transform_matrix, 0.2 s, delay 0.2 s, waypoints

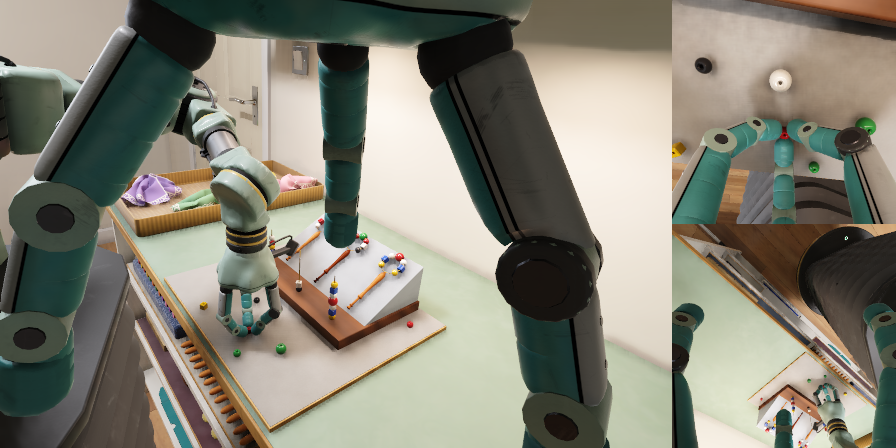R 330 -171 360, 0 0 -100, -57 82 0, 142, tips 0 -82 147, 71 41 147, -71 41 147. L 341 252 23, 0 0 -100, 87 -50 0, 7, tips 0 12 146, 10 -5 145, -10 -6 145. Base. Camera 299 -282 448, 29 87 -41, 95 -29 7
right matrix: -0.819 -0.574 -0.003 0.330 -0.574 0.819 0.003 -0.171 0.001 0.004 -1.000 0.360; gripper: 0.142; thumb: 0.000 -0.082 0.147; index: 0.071 0.041 0.147; middle: -0.071 0.041 0.147
left matrix: 0.498 0.867 -0.004 0.341 0.867 -0.498 -0.002 0.252 -0.004 -0.002 -1.000 0.023; gripper: 0.007; thumb: 0.000 0.012 0.146; index: 0.010 -0.005 0.145; middle: -0.010 -0.006 0.145
base: 0.000 0.000 0.000

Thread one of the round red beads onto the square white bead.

right matrix: -0.825 -0.565 -0.001 0.330 -0.565 0.825 0.004 -0.171 -0.001 0.004 -1.000 0.360
left matrix: 0.493 0.870 -0.002 0.342 0.870 -0.493 -0.004 0.252 -0.004 0.000 -1.000 0.037; gripper: 0.000; thumb: 0.000 0.010 0.145; index: 0.007 -0.004 0.145; middle: -0.008 -0.005 0.144
